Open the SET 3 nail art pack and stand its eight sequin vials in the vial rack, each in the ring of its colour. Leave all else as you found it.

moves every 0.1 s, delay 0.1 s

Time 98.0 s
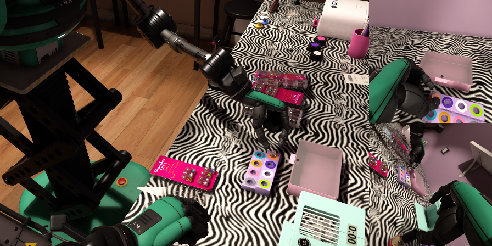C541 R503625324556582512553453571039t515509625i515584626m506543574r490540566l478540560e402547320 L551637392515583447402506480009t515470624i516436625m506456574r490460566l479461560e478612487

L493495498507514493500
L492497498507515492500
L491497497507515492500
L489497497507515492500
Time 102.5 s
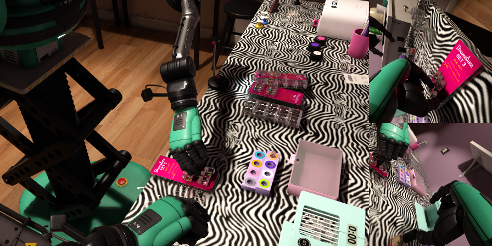C541 R503625324556582512553453571039t515509625i515584626m506543574r490540566l478540560e402547320 L507645380547587484533500594009t515470624i516436625m506456574r490460566l479461560e499587493

L497501501
L496500502
L495500502
L494499502
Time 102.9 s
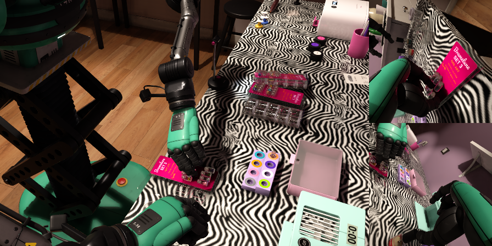C541 R503625324556582512553453571039t515509625i515584626m506543574r490540566l478540560e402547320 L505646381547587484533500594009t515470624i516436625m506456574r490460566l479461560e499588493

L494499502
L494500502
L495500502
L496500502
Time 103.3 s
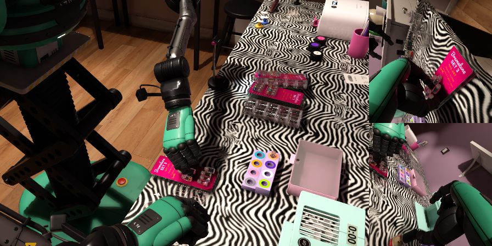C541 R503625324556582512553453571039t515509625i515584626m506543574r490540566l478540560e402547320 L503646382547586484533500594009t515470624i516436625m506456574r490460566l479461560e498589494

hold
hold
L500499500
hold
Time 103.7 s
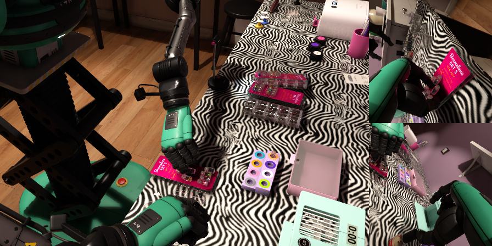C541 R503625324556582512553453571039t515509625i515584626m506543574r490540566l478540560e402547320 L503646382547587484533500594009t515470624i516436625m506456574r490460566l479461560e498589494

hold
L500498500
L500496500
L498495499499500497500
L495496499497500494500
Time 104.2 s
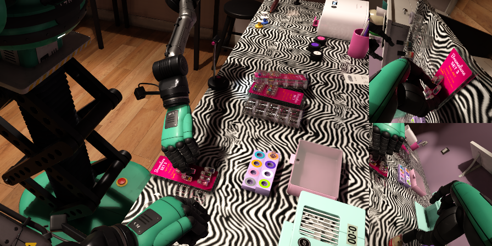C541 R503625324556582512553453571039t515509625i515584626m506543574r490540566l478540560e402547320 L503645382548586483533500594009t515470624i516436625m506456574r490460566l479461560e498588494

L491498499496500490500
L490500500495500486500
L488501499495500485500
L488502499494500485500
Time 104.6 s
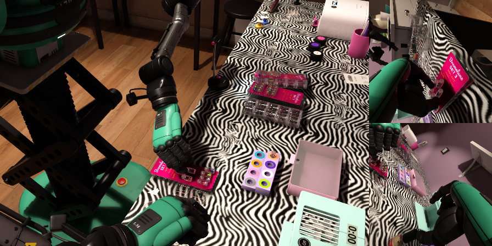C541 R503625324556582512553453571039t515509625i515584626m506543574r490540566l478540560e402547320 L499644381563575478533500594009t515470624i516436625m506456574r490460566l479461560e495595496

L488502499494500485500
L489502500495500485500e489515501
L491501499495500487500
L494501499496500491500
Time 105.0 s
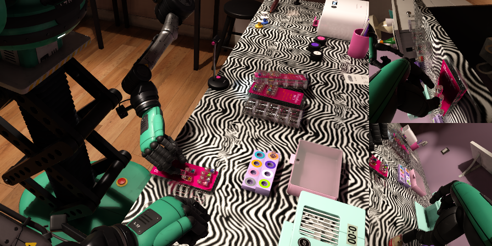C541 R503625324556582512553453571039t515509625i515584626m506543574r490540566l478540560e402547320 L495644380575560474533500594009t515470624i516436625m506456574r490460566l479461560e491600496

L497501500498500495500
L499500500
hold
hold
L500503500
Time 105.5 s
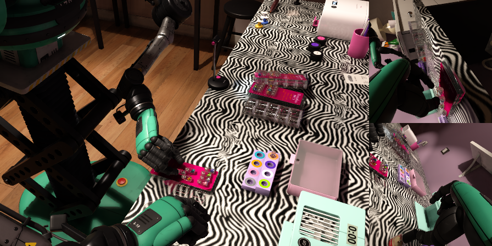C541 R503625324556582512553453571039t515509625i515584626m506543574r490540566l478540560e402547320 L494644380579554472533500594009t515470624i516436625m506456574r490460566l479461560e488603496

L500506501
L500507501
L500506500
L500504500
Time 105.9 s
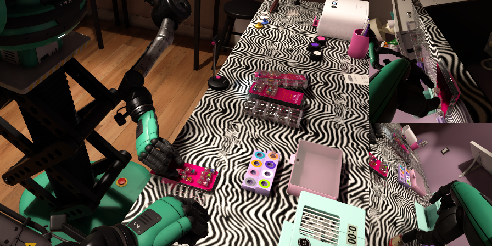C541 R503625324556582512553453571039t515509625i515584626m506543574r490540566l478540560e402547320 L495646380579554472533500594009t515470624i516436625m506456574r490460566l479461560e488603496

L500503500
hold
hold
hold
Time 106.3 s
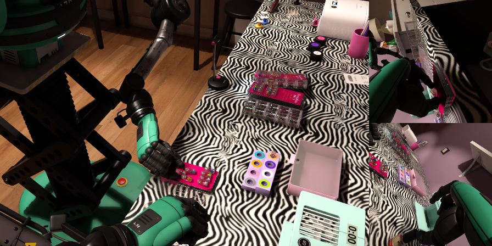C541 R503625324556582512553453571039t515509625i515584626m506543574r490540566l478540560e402547320 L495648380579554472533500594009t515470624i516436625m506456574r490460566l479461560e487604496

Lt500495500i500504500
hold
Lt500495500i500504500
Lt500495500i500504500
Lt500496500i500504500
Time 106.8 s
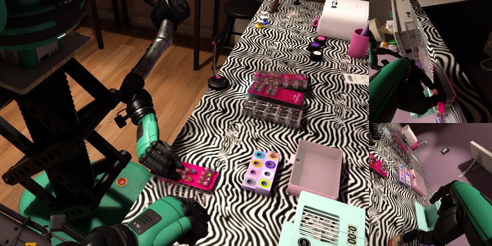C541 R503625324556582512553453571039t515509625i515584626m506543574r490540566l478540560e402547320 L495648380579554472533500594002t515465625i516441625m506456574r490460566l479461560e487604496

Lt500499500i500501500
Lt501496498i501505498m500500499r500500499l500500499
Lt501493497i501507497m500500497r500500497l501500497
Li501506498
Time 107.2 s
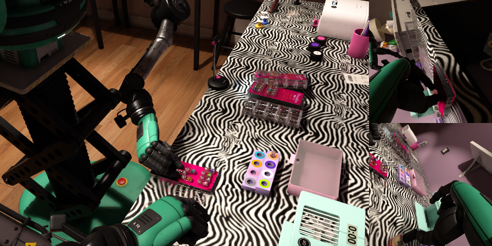C541 R503625324556582512553453571039t515509625i515584626m506543574r490540566l478540560e402547320 L495648380579554472533500594000t515464624i516442625m506456574r490460566l479461559e487604496

Lt501492498i501506498m500500497r500500497l501500497
Lm500500497r500500497l500500498
Lm500500497l500500498
Lm500500497r500500497l500500498
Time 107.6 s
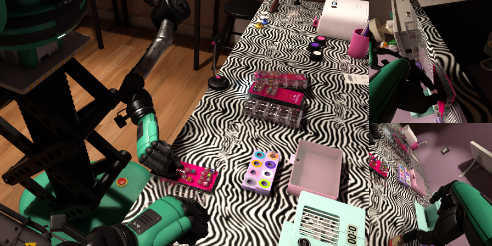C541 R503625324556582512553453571039t515509625i515584626m506543574r490540566l478540560e402547320 L495648380579554472533500594000t515463624i516442625m507456570r490460562l479461556e487604496

hold
Lm500500497r500499498l500499498
hold
hold
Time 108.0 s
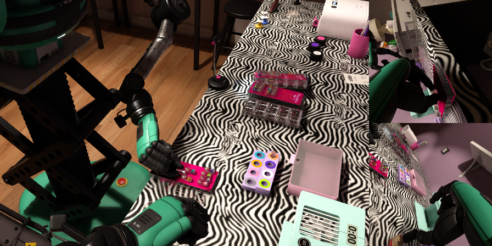C541 R503625324556582512553453571039t515509625i515584626m506543574r490540566l478540560e402547320 L495648380579554472533500594000t515463624i516442625m507456566r490459559l479460553e487604496

Lm500500498r500499499l500499499
hold
hold
hold
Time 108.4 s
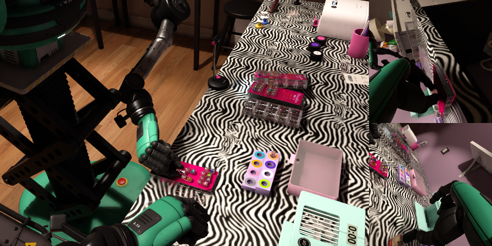C541 R503625324556582512553453571039t515509625i515584626m506543574r490540566l478540560e402547320 L495648380579554472533500594000t515463624i516442625m507456564r490459558l478459552e487604496

hold
hold
hold
hold
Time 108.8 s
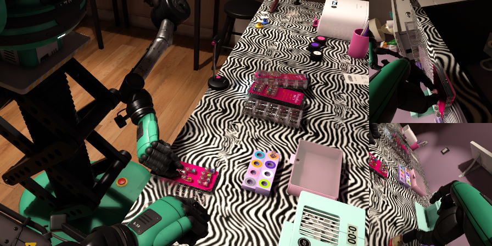C541 R503625324556582512553453571039t515509625i515584626m506543574r490540566l478540560e402547320 L495648380579554472533500594000t515463624i516442625m507456564r490459558l478459552e487604496

hold
hold
hold
hold
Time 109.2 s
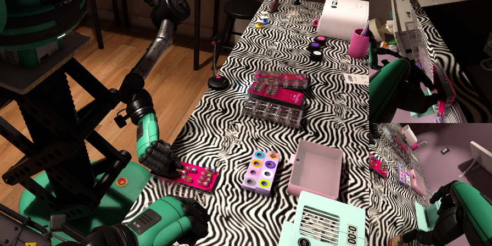C541 R503625324556582512553453571039t515509625i515584626m506543574r490540566l478540560e402547320 L495648380579554472533500594000t515463624i516442625m507456564r490459558l478459552e487604496

hold
hold
hold
hold
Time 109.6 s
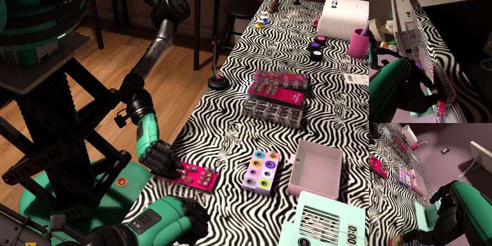C541 R503625324556582512553453571039t515509625i515584626m506543574r490540566l478540560e402547320 L495648380579554472533500594000t515463624i516442625m507456564r490459558l478459552e487604496

hold
hold
hold
hold
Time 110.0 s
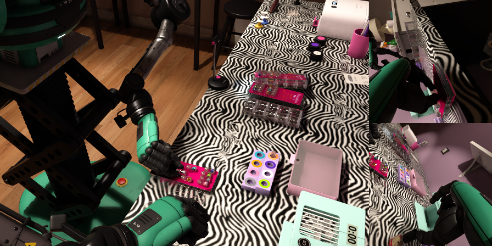C541 R503625324556582512553453571039t515509625i515584626m506543574r490540566l478540560e402547320 L495648380579554472533500594000t515463624i516442625m507456564r490459558l478459552e487604496

hold
hold
hold
hold
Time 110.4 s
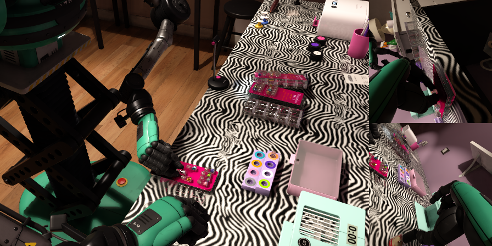C541 R503625324556582512553453571039t515509625i515584626m506543574r490540566l478540560e402547320 L495648380579554472533500594000t515463624i516442625m507456564r490459558l478459552e487604496

hold
hold
hold
hold
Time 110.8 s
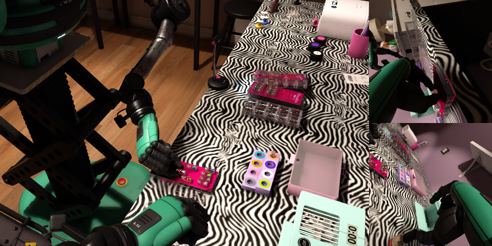C541 R503625324556582512553453571039t515509625i515584626m506543574r490540566l478540560e402547320 L495648380579554472533500594000t515463624i516442625m507456564r490459558l478459552e487604496

hold
hold
hold
hold
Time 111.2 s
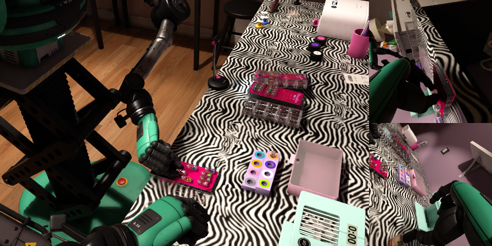C541 R503625324556582512553453571039t515509625i515584626m506543574r490540566l478540560e402547320 L495648380579554472533500594000t515463624i516442625m507456564r490459558l478459552e487604496

hold
hold
hold
hold
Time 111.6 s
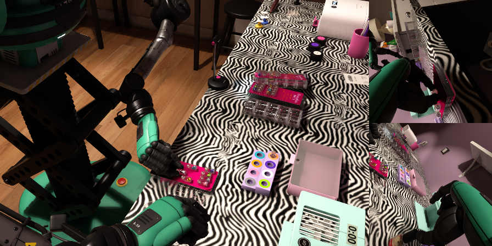C541 R503625324556582512553453571039t515509625i515584626m506543574r490540566l478540560e402547320 L495648380579554472533500594000t515463624i516442625m507456564r490459558l478459552e487604496

hold
hold
hold
hold
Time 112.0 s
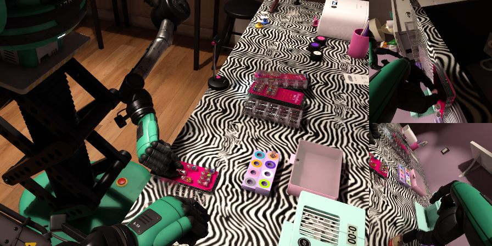C541 R503625324556582512553453571039t515509625i515584626m506543574r490540566l478540560e402547320 L495648380579554472533500594000t515463624i516442625m507456564r490459558l478459552e487604496

hold
hold
hold
hold
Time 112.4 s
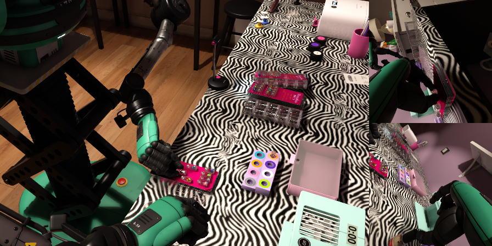C541 R503625324556582512553453571039t515509625i515584626m506543574r490540566l478540560e402547320 L495648380579554472533500594000t515463624i516442625m507456564r490459558l478459552e487604496

hold
hold
hold
hold
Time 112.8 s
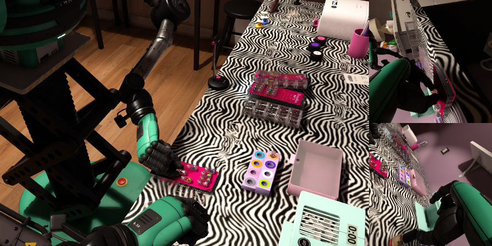C541 R503625324556582512553453571039t515509625i515584626m506543574r490540566l478540560e402547320 L495648380579554472533500594000t515463624i516442625m507456564r490459558l478459552e487604496

hold
hold
hold
hold
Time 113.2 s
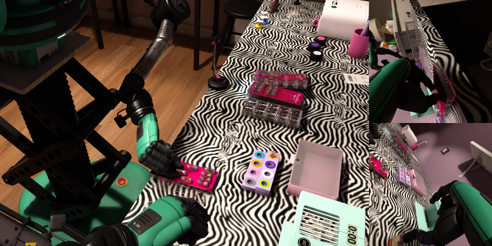C541 R503625324556582512553453571039t515509625i515584626m506543574r490540566l478540560e402547320 L495648380579554472533500594000t515463624i516442625m507456564r490459558l478459552e487604496

hold
hold
hold
hold
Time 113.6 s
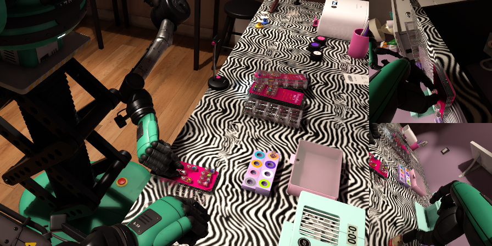C541 R503625324556582512553453571039t515509625i515584626m506543574r490540566l478540560e402547320 L495648380579554472533500594000t515463624i516442625m507456564r490459558l478459552e487604496

hold
hold
hold
hold
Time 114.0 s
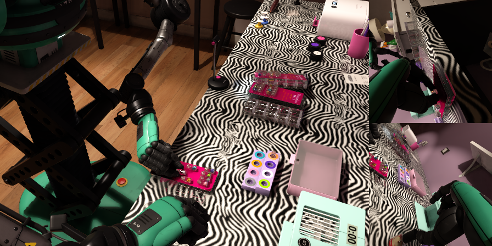C541 R503625324556582512553453571039t515509625i515584626m506543574r490540566l478540560e402547320 L495648380579554472533500594000t515463624i516442625m507456564r490459558l478459552e487604496

hold
hold
hold
hold
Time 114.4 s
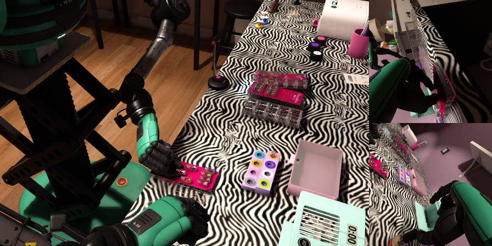C541 R503625324556582512553453571039t515509625i515584626m506543574r490540566l478540560e402547320 L495648380579554472533500594000t515463624i516442625m507456564r490459558l478459552e487604496

hold
hold
hold
hold
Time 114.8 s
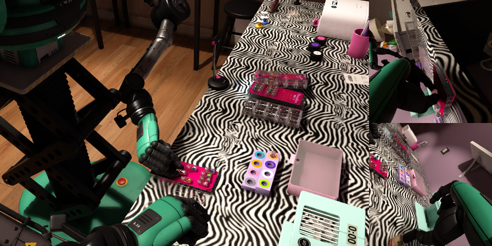C541 R503625324556582512553453571039t515509625i515584626m506543574r490540566l478540560e402547320 L495648380579554472533500594000t515463624i516442625m507456564r490459558l478459552e487604496

hold
hold
hold
hold
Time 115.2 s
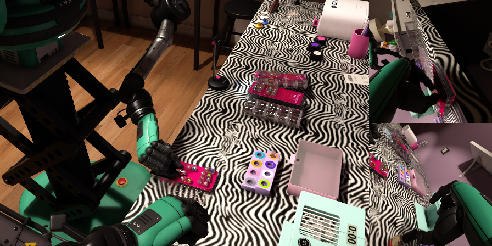C541 R503625324556582512553453571039t515509625i515584626m506543574r490540566l478540560e402547320 L495648380579554472533500594000t515463624i516442625m507456564r490459558l478459552e487604496

hold
hold
hold
hold
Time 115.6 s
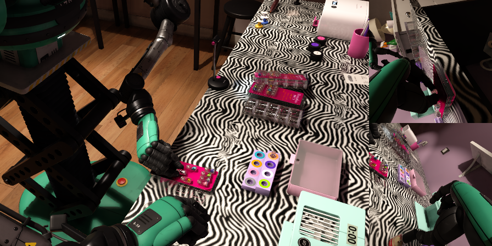C541 R503625324556582512553453571039t515509625i515584626m506543574r490540566l478540560e402547320 L495648380579554472533500594000t515463624i516442625m507456564r490459558l478459552e487604496

hold
hold
hold
hold
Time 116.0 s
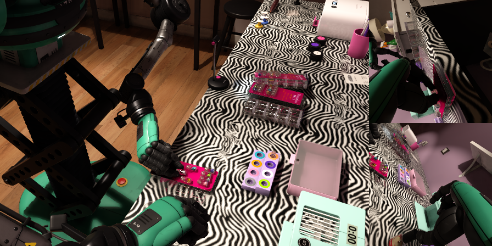C541 R503625324556582512553453571039t515509625i515584626m506543574r490540566l478540560e402547320 L495648380579554472533500594000t515463624i516442625m507456564r490459558l478459552e487604496

hold
hold
hold
hold
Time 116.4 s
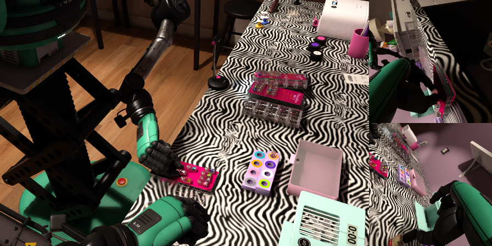C541 R503625324556582512553453571039t515509625i515584626m506543574r490540566l478540560e402547320 L495648380579554472533500594000t515463624i516442625m507456564r490459558l478459552e487604496

hold
hold
hold
hold
